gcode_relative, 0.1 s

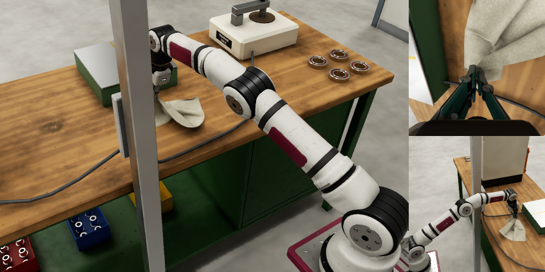R 441 -767 995, 6 -28 -96, -3 96 -28, 2. Camera 891 238 1775, -41 -63 -66, -85 53 3

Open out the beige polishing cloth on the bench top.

G91 G1 X1.0 Y-6.7 Z-6.4 A-0.9 B-0.1 C0.0 S4.1
